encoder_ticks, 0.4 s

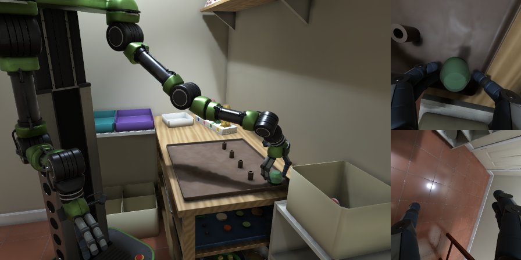R joints 14 -12 117 0 -103 0, 471 -320 829, 66 -17 -73, 71 -18 68, 126, tips 0 -75 146, 12 74 147, -12 74 147. L joints 5 47 37 -35 -62 -118, 756 330 834, 0 0 -100, 56 83 0, 63, tips 0 40 146, 12 -39 146, -12 -40 146. Torso joints 618. Base. Camera 994 -642 1350, -51 80 -32, 84 54 0
2210,1916,3384,2047,878,2050,126,0,-75,146,12,74,147,-12,74,147,2100,2582,2472,1651,1345,711,63,0,40,146,12,-39,146,-12,-40,146,618,0,0,2048

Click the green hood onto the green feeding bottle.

2210,1915,3384,2047,879,2050,126,0,-75,146,12,74,147,-12,74,147,2099,2582,2471,1651,1346,712,53,0,35,146,12,-34,147,-12,-35,147,618,0,0,2048
